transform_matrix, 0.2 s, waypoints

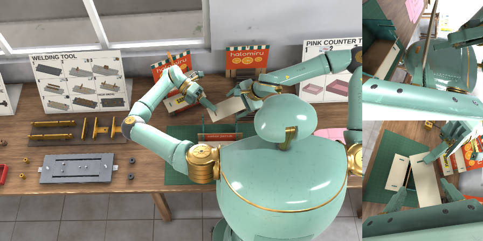R 368 117 268, 15 53 -84, 84 38 39, 82. L 378 202 233, -60 -74 -30, -31 -13 94, 4. Base. Camera -429 197 1507, 51 9 -86, 1 -100 -10
right matrix: -0.521 0.841 0.147 0.368 0.759 0.378 0.530 0.117 0.390 0.388 -0.835 0.268; gripper: 0.082
left matrix: 0.737 -0.311 -0.600 0.378 -0.657 -0.126 -0.743 0.202 0.155 0.942 -0.297 0.233; gripper: 0.004
base: 0.000 0.000 0.000

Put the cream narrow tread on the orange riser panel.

right matrix: -0.521 0.841 0.146 0.373 0.764 0.383 0.519 0.128 0.381 0.382 -0.842 0.261
left matrix: 0.737 -0.312 -0.600 0.378 -0.657 -0.126 -0.743 0.202 0.156 0.942 -0.298 0.233; gripper: 0.000
